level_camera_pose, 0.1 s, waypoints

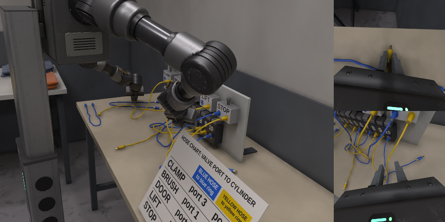R 98 494 1096, 35 71 61, 87 0 -50, 30. L -187 672 1879, -12 73 67, 99 0 17, 14. Base. Camera 687, 1 37 93, 100 -3 0
R524623524535571561587500450030 L453668720488573567599500517014 B500500500

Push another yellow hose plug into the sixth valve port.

L453656719490573568599500516000
